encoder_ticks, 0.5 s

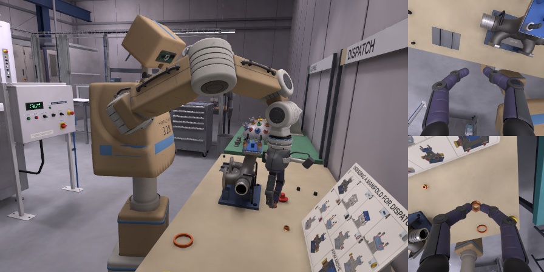R joints 124 37 -126 90 -75 25 -96, 429 -346 215, 0 0 -100, -58 -81 0, 13, tips 0 -15 146, 0 14 146. L joints 151 29 -137 98 -75 48 -127, 375 319 353, 0 0 -100, 0 -100 0, 26, tips 0 22 146, 0 -21 147. Torso joints 567. Base. Camera 221 -953 523, 2 98 -22, 100 -1 4
3454,2466,609,3077,1199,2337,959,13,0,-15,146,0,14,146,3769,2382,490,3165,1192,2592,605,26,0,22,146,0,-21,147,567,0,0,2048

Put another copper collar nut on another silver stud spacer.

3579,2313,609,3085,1209,2493,532,0,0,-10,144,0,6,143,3770,2383,490,3165,1192,2593,605,26,0,22,146,0,-21,147,566,0,0,2048
